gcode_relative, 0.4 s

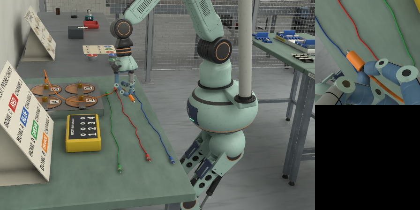R 395 190 136, -9 21 -97, 43 -87 -23, 14, tips 0 28 101, 8 -1 142, -8 -2 142. Base. Camera 641 1574 689, -24 -89 -39, -97 24 5

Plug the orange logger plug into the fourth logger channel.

G91 G1 X41.9 Y-20.2 Z47.0 A-14.2 B-6.7 C1.6 S14.8
